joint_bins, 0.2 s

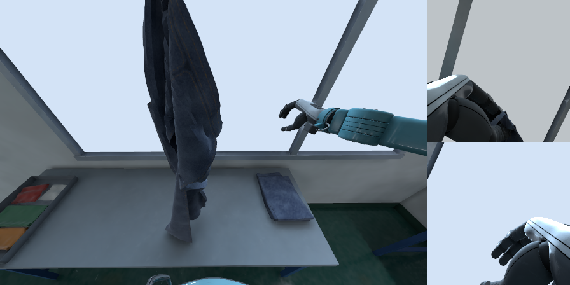R joints 106 69 -109 121 28 -40 93, 534 -251 743, 49 30 -82, 87 -7 50, 37, tips 15 21 124, 21 73 126, 4 73 126. L joints 169 36 -143 100 160 -17 50, 467 92 1082, 20 -89 -42, -98 -14 -17, 0, tips 15 -42 122, 19 -56 125, 4 -56 124. Torso joints 747. Base. Head 0 40. Camera 96 0 1014, 77 0 -64, 0 -100 0

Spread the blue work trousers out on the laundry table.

128 128 128 128 128 128 128 136 128 125 128 128 130 128 128 130 128 128 128 128 128 128 128 128 0 128 128 128 128 128 128 128 128 128 128 128 128 128 128 128
